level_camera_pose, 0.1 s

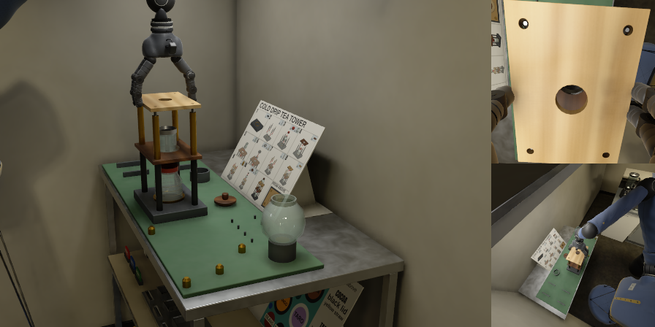R -224 301 1540, 0 100 0, -91 0 -42, 134, tips 0 -80 177, 15 76 178, -15 76 179. Base. Camera 643, 0 31 95, 100 -1 0
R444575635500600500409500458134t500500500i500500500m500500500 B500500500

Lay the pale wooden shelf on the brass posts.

R444576635500600500409500458119t500521503i500483502m500485502
